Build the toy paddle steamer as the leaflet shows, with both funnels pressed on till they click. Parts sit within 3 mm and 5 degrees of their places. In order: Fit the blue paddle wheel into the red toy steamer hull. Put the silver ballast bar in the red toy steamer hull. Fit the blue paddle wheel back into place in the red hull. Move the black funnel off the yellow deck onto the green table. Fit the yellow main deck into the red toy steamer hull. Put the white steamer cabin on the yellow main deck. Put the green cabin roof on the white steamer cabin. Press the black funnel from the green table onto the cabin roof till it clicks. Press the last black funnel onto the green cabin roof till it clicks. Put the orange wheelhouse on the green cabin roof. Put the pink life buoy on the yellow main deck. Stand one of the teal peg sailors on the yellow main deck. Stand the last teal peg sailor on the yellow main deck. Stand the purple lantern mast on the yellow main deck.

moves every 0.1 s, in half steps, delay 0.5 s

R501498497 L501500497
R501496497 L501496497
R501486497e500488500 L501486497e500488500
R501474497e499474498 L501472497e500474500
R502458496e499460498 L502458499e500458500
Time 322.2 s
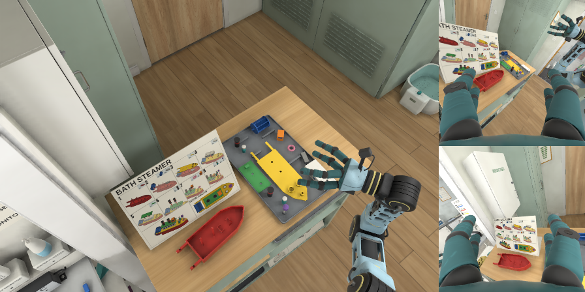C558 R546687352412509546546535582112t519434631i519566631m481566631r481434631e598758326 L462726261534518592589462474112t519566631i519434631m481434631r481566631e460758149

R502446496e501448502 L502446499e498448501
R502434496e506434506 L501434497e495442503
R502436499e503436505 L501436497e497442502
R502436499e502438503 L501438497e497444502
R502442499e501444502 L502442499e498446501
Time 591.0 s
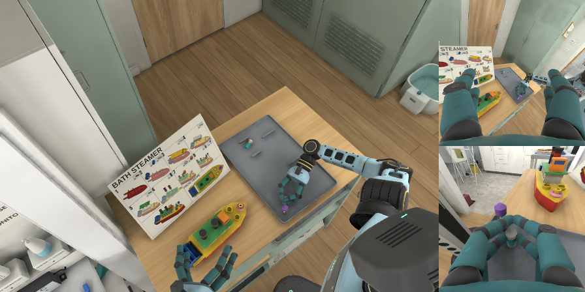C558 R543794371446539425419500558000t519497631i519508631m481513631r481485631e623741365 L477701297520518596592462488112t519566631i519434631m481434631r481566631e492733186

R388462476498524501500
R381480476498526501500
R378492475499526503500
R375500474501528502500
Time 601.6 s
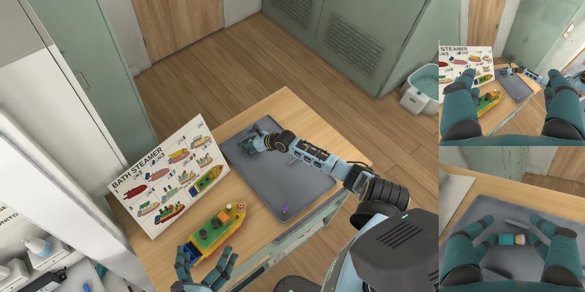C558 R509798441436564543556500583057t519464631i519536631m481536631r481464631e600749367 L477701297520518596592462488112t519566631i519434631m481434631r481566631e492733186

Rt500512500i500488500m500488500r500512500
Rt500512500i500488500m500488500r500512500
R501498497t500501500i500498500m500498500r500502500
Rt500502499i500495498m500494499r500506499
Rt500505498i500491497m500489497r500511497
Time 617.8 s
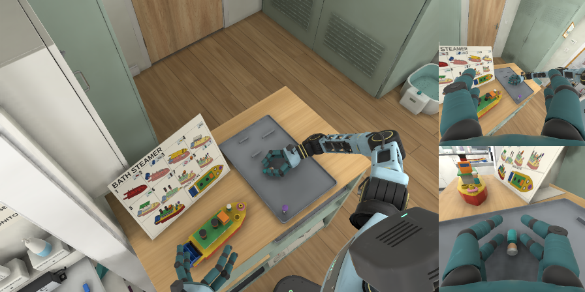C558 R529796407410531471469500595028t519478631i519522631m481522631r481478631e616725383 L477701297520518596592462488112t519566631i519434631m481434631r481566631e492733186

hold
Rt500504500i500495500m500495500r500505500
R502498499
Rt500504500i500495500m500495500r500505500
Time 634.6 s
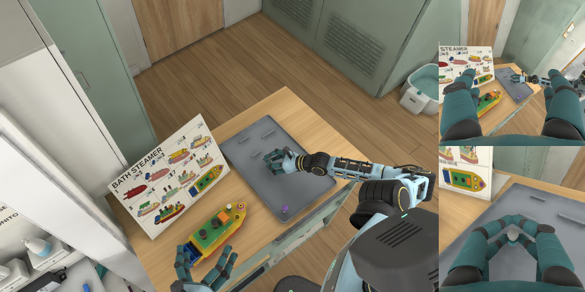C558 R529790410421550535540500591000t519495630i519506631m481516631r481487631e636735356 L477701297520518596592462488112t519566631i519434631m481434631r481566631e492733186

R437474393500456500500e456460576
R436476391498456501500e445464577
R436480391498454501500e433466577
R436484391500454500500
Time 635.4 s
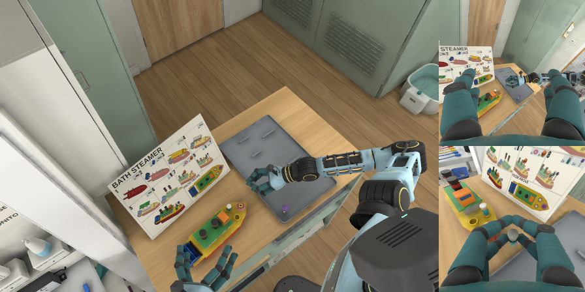C558 R510778378413550498497500600000t519495630i519506631m481516631r481487631e630724374 L477701297520518596592462488112t519566631i519434631m481434631r481566631e492733186

R475520452500480500500
R486518471
R494512485500494500500
R500506496
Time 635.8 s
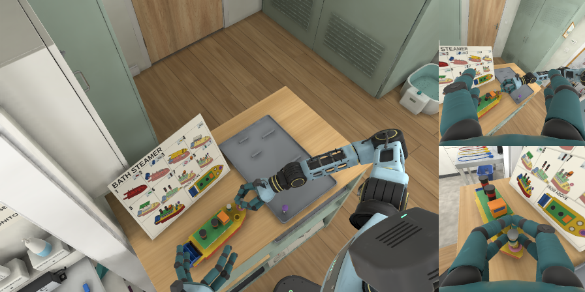C558 R499777361417550476472500596000t519495630i519506631m481516631r481487631e618723383 L477701297520518596592462488112t519566631i519434631m481434631r481566631e492733186

hold
hold
hold
hold
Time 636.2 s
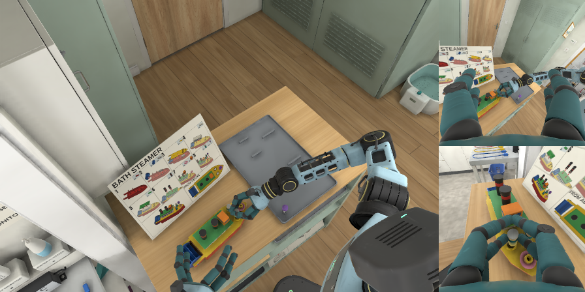C558 R495780353420550468462499593000t519495630i519506631m481516631r481487631e610727384 L477701297520518596592462488112t519566631i519434631m481434631r481566631e492733186

R501502497
R502506496
R504508495
R504508495
R503510498
R502510499
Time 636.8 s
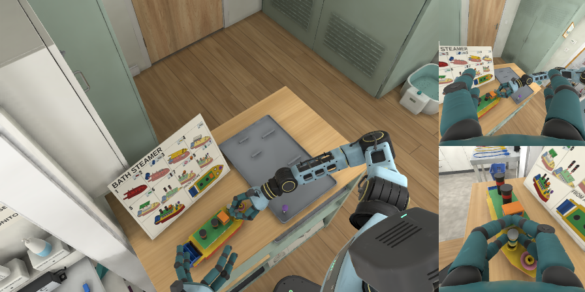C558 R495781353420550467462500592000t519495630i519506631m481516631r481487631e610727384 L477701297520518596592462488112t519566631i519434631m481434631r481566631e492733186

R502510499
R502508499
R502508499
R502508499
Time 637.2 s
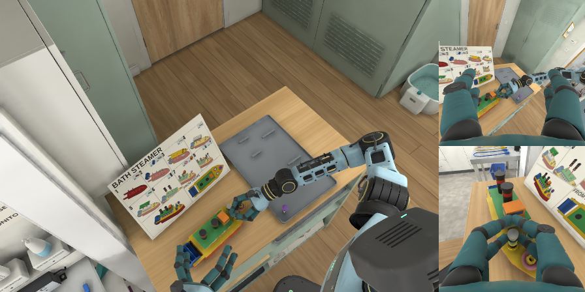C558 R495782353420550467462500592000t519495630i519506631m481516631r481487631e610728384 L477701297520518596592462488112t519566631i519434631m481434631r481566631e492733186

R502508499
R502506499
R502506499
R501506497
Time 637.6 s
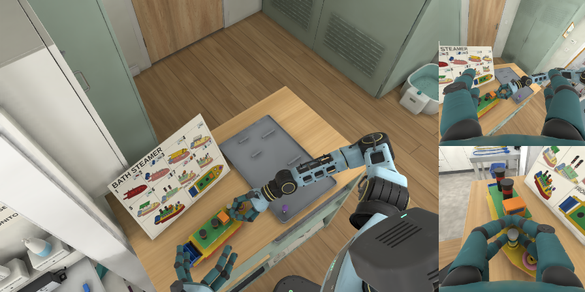C558 R495784353420550467462500592000t519495630i519506631m481516631r481487631e609728384 L477701297520518596592462488112t519566631i519434631m481434631r481566631e492733186

R501508497
R502508499
R502498499
Rm500487495
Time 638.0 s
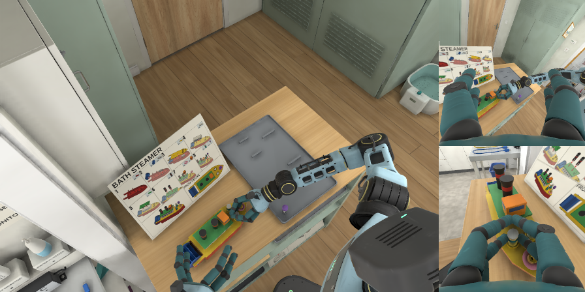C558 R495785353420550467462500592000t519495630i519506631m481516631r481487631e609729383 L477701297520518596592462488112t519566631i519434631m481434631r481566631e492733186

hold
hold
hold
hold
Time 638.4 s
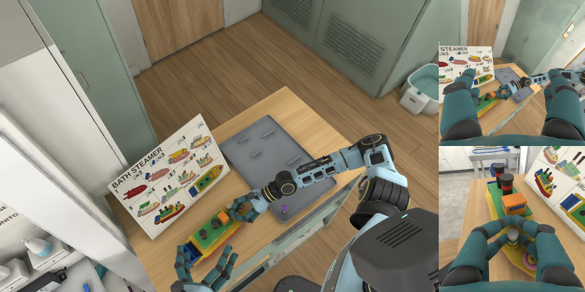C558 R495786353420550467462499592000t519495630i519506631m481516631r481487631e609729383 L477701297520518596592462488112t519566631i519434631m481434631r481566631e492733186

Rt500507496i500487494m500488495r500512495
Rt500498498i500497497m500495497r500504497
Rt500486501i500512500m500504500r500493500
Rt500481501i500519501m500508501r500489501
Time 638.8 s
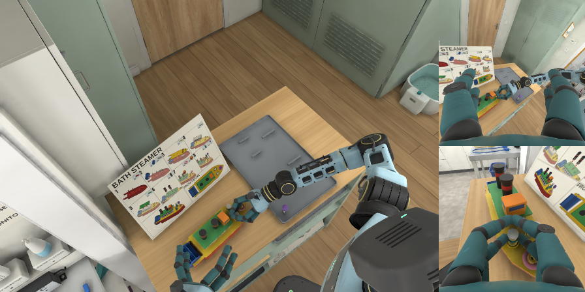C558 R495786353420550467462500592000t519495630i519506631m481516631r481487631e609729383 L477701297520518596592462488112t519566631i519434631m481434631r481566631e492733186

Rm500509501r500488501
Rr500492500
Ri500504500m500503500r500497500
hold
R502494499
R502480499
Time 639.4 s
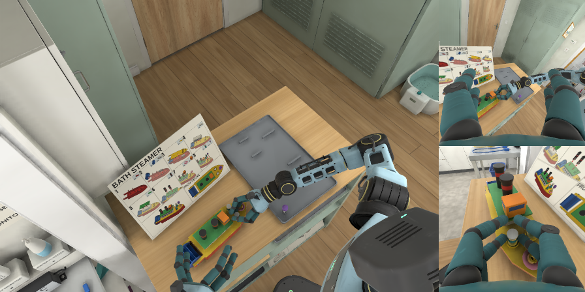C558 R495786353420550467462500592015t519483631i519514631m481519631r481482631e609729383 L477701297520518596592462488112t519566631i519434631m481434631r481566631e492733186

R508464502
R520446511499500503500
R538440522498498504500
R551452529495498507500e542434513
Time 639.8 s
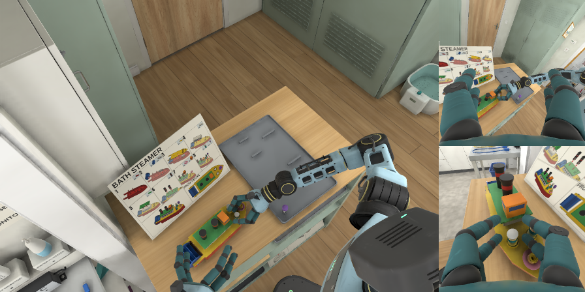C558 R495786353420550467462500592033t519475631i519524631m481525631r481475631e609729383 L477701297520518596592462488112t519566631i519434631m481434631r481566631e492733186

R557468532496498509500
R562478532495498512500
R580480531493496513500
R602482530494498515500
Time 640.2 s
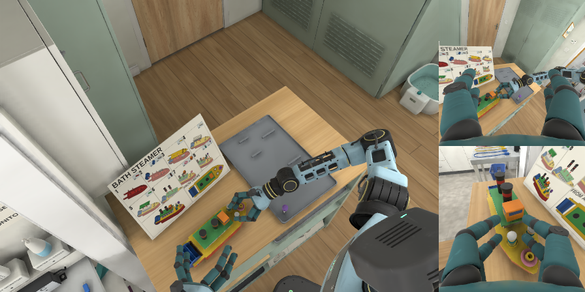C558 R497780354420549467462500592033t519475631i519524631m481525631r481475631e610726385 L477701297520518596592462488112t519566631i519434631m481434631r481566631e492733186

R623484522494498515500
R633484512494500515500e616528352
R626488500496498514500e591532345
R612494494497498511500e565534351
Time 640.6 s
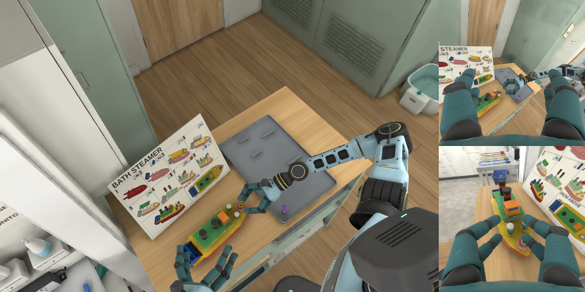C558 R506774359418545464460500592033t519475631i519524631m481525631r481475631e619717385 L477701297520518596592462488112t519566631i519434631m481434631r481566631e492733186

R587502492498498508500e537532375
R567510492497498506500e518530402
R543512494e505526433
R523512496e497522458
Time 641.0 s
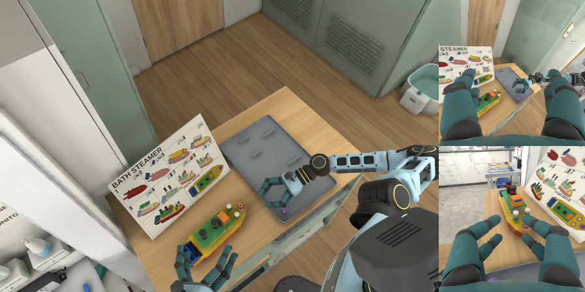C558 R526770362415536462459501591033t519475631i519524631m481525631r481475631e638721367 L477701297520518596592462488112t519566631i519434631m481434631r481566631e492733186

R511508499e494516478
hold
hold
hold
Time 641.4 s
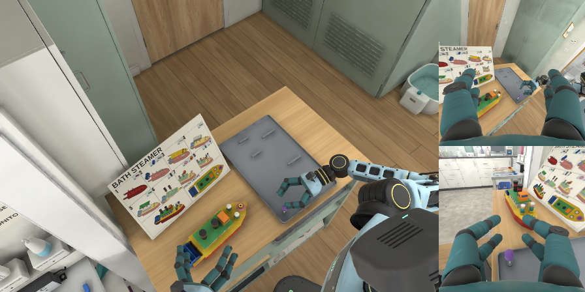C558 R540771361414532460458500591033t519475631i519524631m481525631r481475631e647726345 L477701297520518596592462488112t519566631i519434631m481434631r481566631e492733186

hold
hold
R501508497
R499518498e491518489
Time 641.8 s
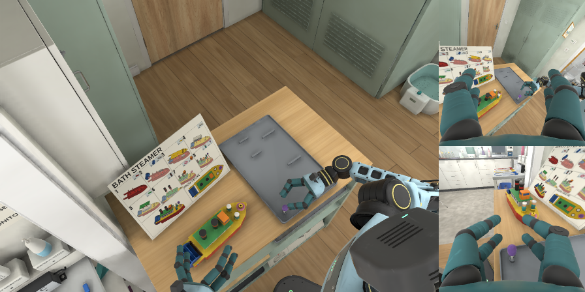C558 R542772361414531460458500591033t519475631i519524631m481525631r481475631e647729339 L477701297520518596592462488112t519566631i519434631m481434631r481566631e492733186

R498532497e485532481
R498542497e481534483
R501548497
R501548497
R502542499
R502534499
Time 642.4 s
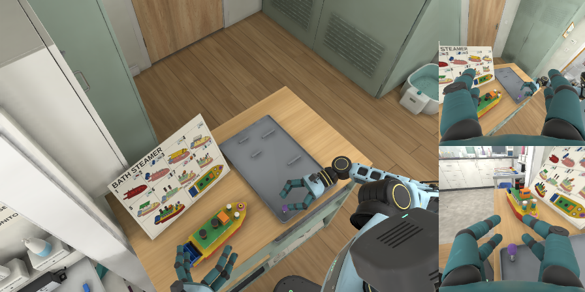C558 R542774361414531460458500591033t519475631i519524631m481525631r481475631e646730339 L477701297520518596592462488112t519566631i519434631m481434631r481566631e492733186

R502524499
R502516499
hold
hold
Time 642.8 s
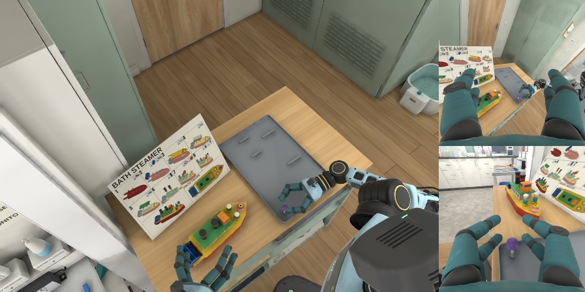C558 R541782360414531460458500591033t519475631i519524631m481525631r481475631e643735337 L477701297520518596592462488112t519566631i519434631m481434631r481566631e492733186

hold
hold
hold
Rt500506500i500493500m500494500r500506500
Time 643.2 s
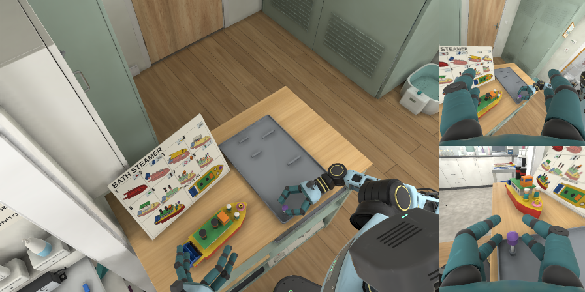C558 R541786360414531460458500591033t519475631i519524631m481525631r481475631e641737337 L477701297520518596592462488112t519566631i519434631m481434631r481566631e492733186

Rt500512500i500487500m500488500r500512500
Rt500512500i500488500m500488500r500512500
Rt500502499i500496499m500497499r500503499
Rt500502498i500494497m500493497r500507497
Rt500505497i500490495m500488495r500512495
Rt500507497i500488494m500485494r500515494
Ri500492496
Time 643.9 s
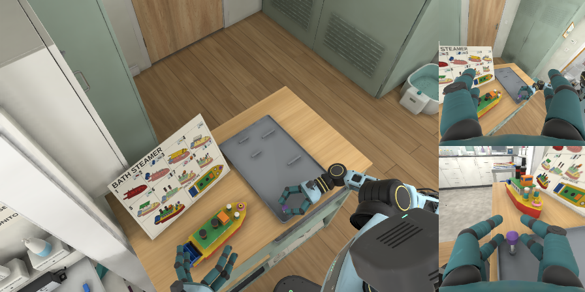C558 R541786360414531460458500591022t519481631i519519632m481520631r481480631e641737337 L477701297520518596592462488112t519566631i519434631m481434631r481566631e492733186

hold
hold
hold
hold
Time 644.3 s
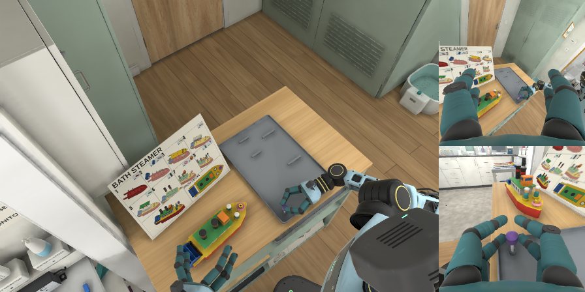C558 R541786360414531460458500591006t519487629i519510629m481517631r481483631e641737337 L477701297520518596592462488112t519566631i519434631m481434631r481566631e492733186

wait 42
R500500500
hold
hold
R502500499
hold
hold
hold
hold
R502488499
R500474500
R488454500500504500500
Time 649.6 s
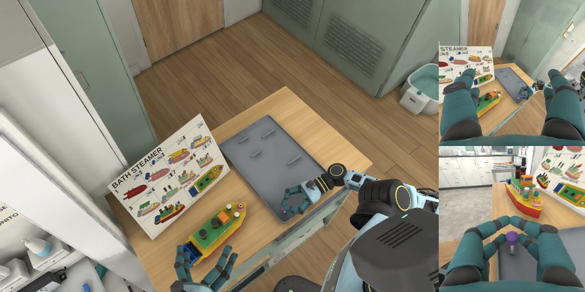C558 R541786360414531460458500591000t519491628i519504626m481517631r481484631e641738337 L477701297520518596592462488112t519566631i519434631m481434631r481566631e492733186

R473442501500508500500
R445442504500516500500
R420450504500522500500
R402458505499528503500e481516531
R394466507499530503500e473518545
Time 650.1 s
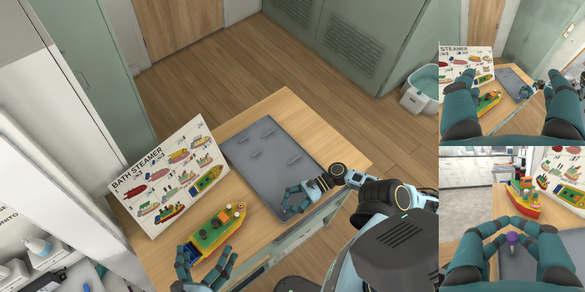C558 R541784361414531460458500591000t519491628i519504626m481517631r481484631e642737337 L477701297520518596592462488112t519566631i519434631m481434631r481566631e492733186

R392470508500530500500e465518559
R392474508500530500500
R400476506501528502500
R413482505501526502500
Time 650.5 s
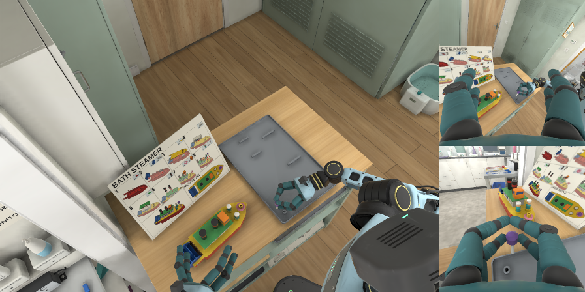C558 R531775361411532468466500594000t519491628i519504626m481517631r481484631e642736338 L477701297520518596592462488112t519566631i519434631m481434631r481566631e492733186

R432488502501522502500
R448496502501516502500
R469502502501510502500
R484506500
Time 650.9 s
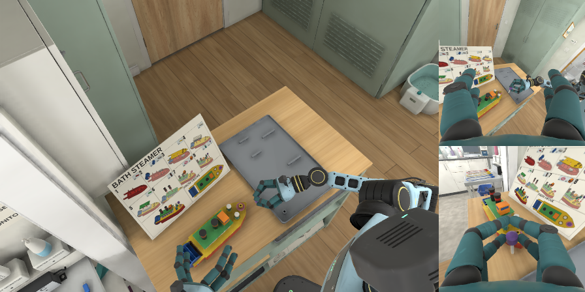C558 R513770363407532483483501598000t519491628i519504626m481517631r481484631e637739347 L477701297520518596592462488112t519566631i519434631m481434631r481566631e492733186

hold
hold
hold
hold
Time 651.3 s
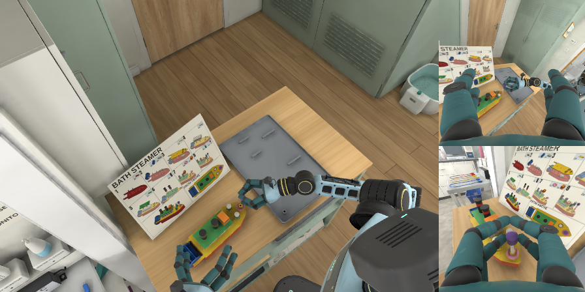C558 R501769364405531494494500600000t519491628i519504626m481517631r481484631e628746349 L477701297520518596592462488112t519566631i519434631m481434631r481566631e492733186

hold
hold
hold
hold
hold
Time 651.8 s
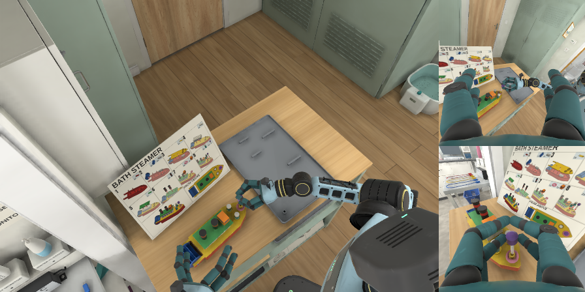C558 R499770364405531495495500600000t519491628i519504626m481517631r481484631e626748348 L477701297520518596592462488112t519566631i519434631m481434631r481566631e492733186

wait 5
R504502500
R504502500499500503500
R504504500498500505500
R504504500
R504506500498500505500
R504506500498500505500
R504508500
R503510498
R503512498501500502500
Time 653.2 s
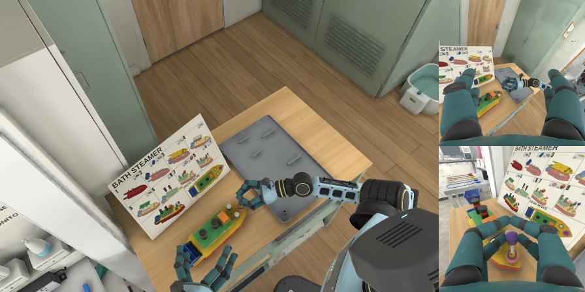C558 R500770364405530495495500600000t519491628i519504626m481517631r481484631e626748348 L477701297520518596592462488112t519566631i519434631m481434631r481566631e492733186

R502510499
R502508499
R502508499
R502510499
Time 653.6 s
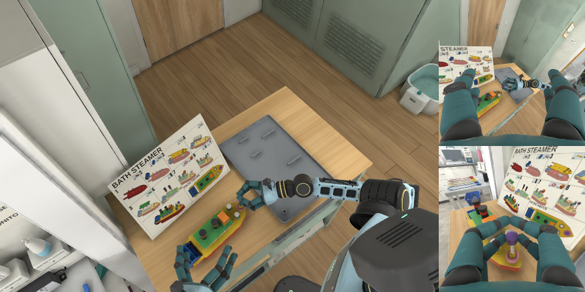C558 R500771364404527495495501600000t519491628i519504626m481517631r481484631e627746351 L477701297520518596592462488112t519566631i519434631m481434631r481566631e492733186

R503498501
hold
Ri500498499
Rr500513495
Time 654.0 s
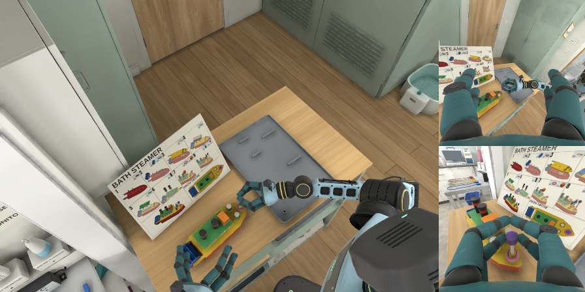C558 R500773364404526495495501600000t519491628i519504626m481517631r481484631e627745352 L477701297520518596592462488112t519566631i519434631m481434631r481566631e492733186

hold
hold
hold
hold
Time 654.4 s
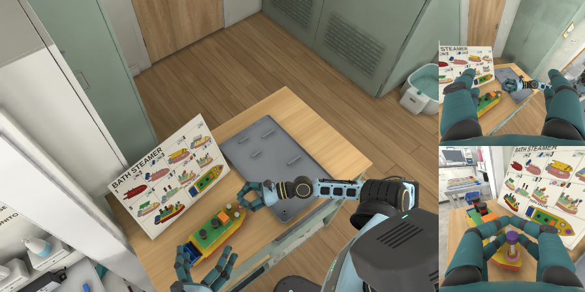C558 R500773364404526495495501600000t519491628i519504626m481516630r481485630e627745353 L477701297520518596592462488112t519566631i519434631m481434631r481566631e492733186

hold
hold
hold
hold
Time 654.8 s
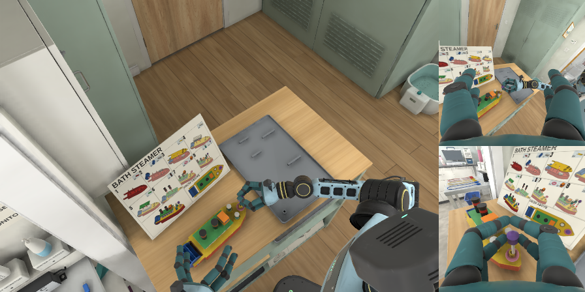C558 R500773364404526495495501600000t519491628i519504626m481515630r481485630e627745352 L477701297520518596592462488112t519566631i519434631m481434631r481566631e492733186

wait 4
R502492499
R502484499
R502484499
R502488499
R502494499
hold
hold
hold
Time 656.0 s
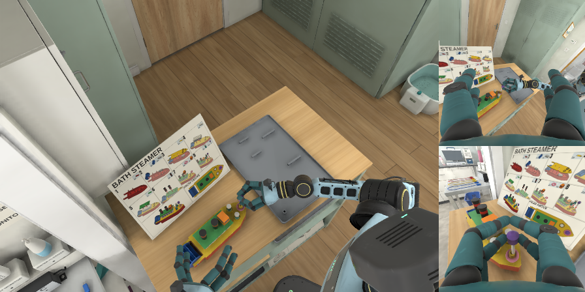C558 R500771364404526495495501600000t519491628i519504626m481515630r481485630e628745352 L477701297520518596592462488112t519566631i519434631m481434631r481566631e492733186

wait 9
R502500499
R501504497499500503500
R501506497
R501508497
R501510497501500502500
R501510497
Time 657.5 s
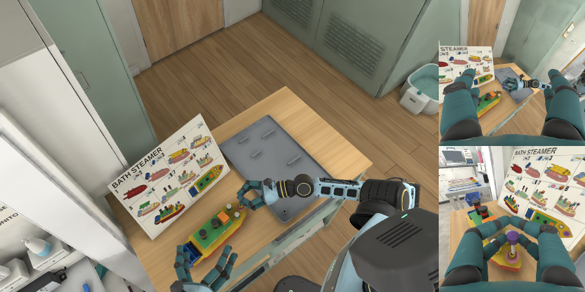C558 R500770364404526495495501600000t519491628i519504626m481515630r481485630e628745351 L477701297520518596592462488112t519566631i519434631m481434631r481566631e492733186

R501510497
R502508499
R502506499
R502506499
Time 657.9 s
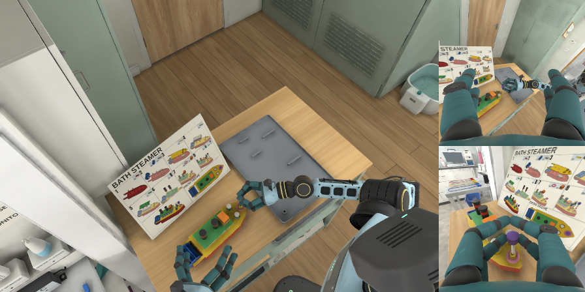C558 R500771364403525495495501600000t519491628i519504626m481515630r481485630e628745352 L477701297520518596592462488112t519566631i519434631m481434631r481566631e492733186

hold
R502504499
R502504499
R502506499
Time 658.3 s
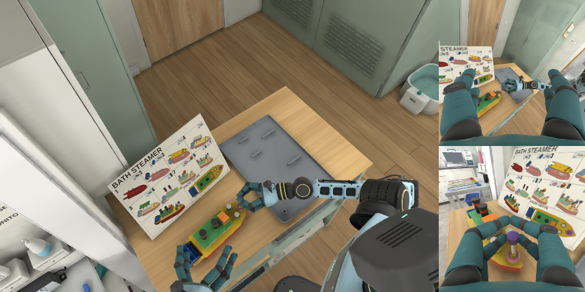C558 R500773364403525495495501600000t519491628i519504626m481515630r481485630e627745353 L477701297520518596592462488112t519566631i519434631m481434631r481566631e492733186

R502506499
R502506499
R502504499
R502504499
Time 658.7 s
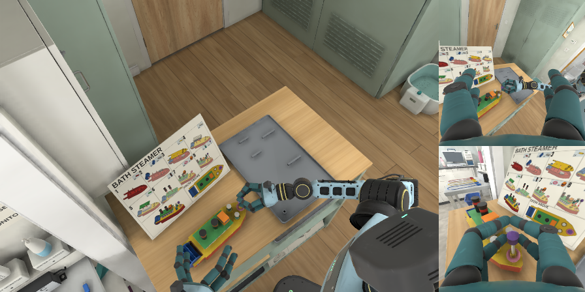C558 R500774364403525495495501600000t519491628i519504626m481515630r481485630e627744354 L477701297520518596592462488112t519566631i519434631m481434631r481566631e492733186

R502504499e498508488
R502506499e497512479
Re498514476
R502504499
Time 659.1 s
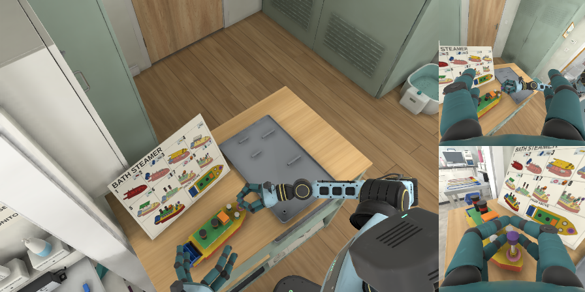C558 R500775364403525495495501600000t519491628i519504626m481515630r481485630e627744355 L477701297520518596592462488112t519566631i519434631m481434631r481566631e492733186

R503504501
R503506501
R502506499
R502506499
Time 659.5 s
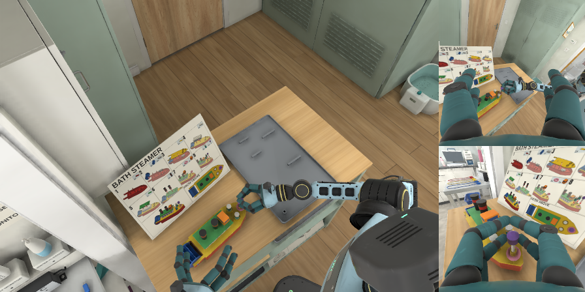C558 R500776364403525495495501600000t519491628i519504626m481515630r481485630e627745353 L477701297520518596592462488112t519566631i519434631m481434631r481566631e492733186

R502504499
hold
R502502499
hold
